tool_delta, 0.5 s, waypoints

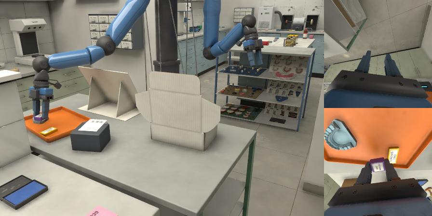R -552 451 1148, -8 97 -24, 93 -1 -37, 39. L 497 301 1464, 16 93 -34, 90 0 44, 41. Base. Camera 526, -1 35 94, 100 2 0

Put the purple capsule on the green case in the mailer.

R477592401500502502490 L500501500500500500500 B500500500
